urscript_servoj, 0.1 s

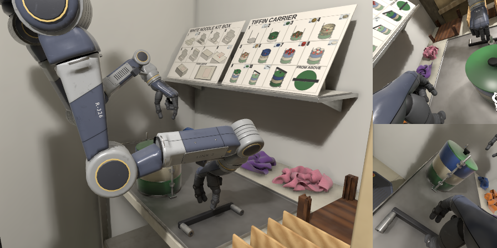R joints 25 18 -12 75 40 -99 -99, 423 -199 855, 0 0 -100, 0 100 0, 31, tips 15 23 124, 23 68 125, 6 70 125, -10 40 66, -22 39 59. L joints 6 29 4 93 30 -100 -48, 510 170 1022, 0 0 -100, -64 77 0, 21, tips 16 -22 124, 16 -72 126, 6 -43 74, -10 -40 66, -21 -39 59. Torso joints 704. Base. Camera -9 -741 1240, 54 81 -23, 83 -55 0
servoj([0.4374, 0.3095, -0.2137, 1.3027, 0.7010, -1.7342, -1.7343]) # right
rq_move(173) # right
set_thumb([0.015, 0.023, 0.124]) # right
set_index([0.023, 0.068, 0.125]) # right
set_middle([0.006, 0.070, 0.125]) # right
set_ring([-0.010, 0.040, 0.066]) # right
set_little([-0.022, 0.039, 0.059]) # right
servoj([0.1076, 0.5074, 0.0650, 1.6293, 0.5278, -1.7511, -0.8444]) # left
rq_move(198) # left
set_thumb([0.016, -0.022, 0.124]) # left
set_index([0.016, -0.072, 0.126]) # left
set_middle([0.006, -0.043, 0.074]) # left
set_ring([-0.010, -0.040, 0.066]) # left
set_little([-0.021, -0.039, 0.059]) # left
set_torso([0.704])
set_base([0.000, 0.000, 0.0000])

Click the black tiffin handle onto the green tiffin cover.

servoj([0.4361, 0.3083, -0.2142, 1.2923, 0.6998, -1.7240, -1.7397]) # right
rq_move(175) # right
set_thumb([0.015, 0.024, 0.125]) # right
set_index([0.023, 0.069, 0.125]) # right
set_ring([-0.010, 0.040, 0.067]) # right
set_little([-0.021, 0.039, 0.060]) # right
set_base([0.000, 0.000, 0.0001])
